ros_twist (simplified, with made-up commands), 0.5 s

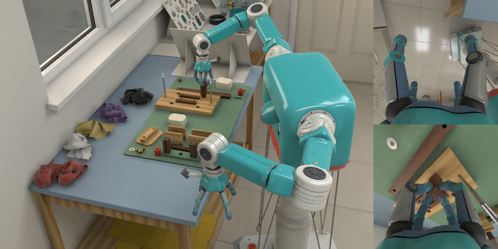R 350 -536 116, -1 1 -100, 37 93 1, 16, tips 0 -16 122, 16 0 122, 0 13 121, -13 0 121. L 383 397 219, 0 0 -100, 51 -86 0, 126, tips 0 73 123, 73 0 123, 0 -73 123, -73 0 123. Base. Camera 460 1419 1224, -1 -82 -57, -100 5 -6

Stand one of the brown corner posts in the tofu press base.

right_twist: {linear: {x: 0.001, y: 0.001, z: -0.011}, angular: {x: 0.00, y: 0.00, z: 0.00}}
right_gripper: {position: 0.001}
right_thumb: {thumb_x: 0.000, thumb_y: 0.000, thumb_z: 0.000}
right_index: {index_x: 0.000, index_y: 0.000, index_z: 0.000}
right_middle: {middle_x: 0.000, middle_y: 0.000, middle_z: 0.000}
right_ring: {ring_x: 0.000, ring_y: 0.000, ring_z: 0.000}
left_twist: {linear: {x: 0.000, y: 0.000, z: 0.000}, angular: {x: 0.00, y: 0.00, z: 0.00}}
left_gripper: {position: 0.126}
left_thumb: {thumb_x: 0.000, thumb_y: 0.000, thumb_z: 0.000}
left_index: {index_x: 0.000, index_y: 0.000, index_z: 0.000}
left_middle: {middle_x: 0.000, middle_y: 0.000, middle_z: 0.000}
left_ring: {ring_x: 0.000, ring_y: 0.000, ring_z: 0.000}
cmd_vel: {linear: {x: 0.000, y: 0.000}, angular: {z: 0.000}}
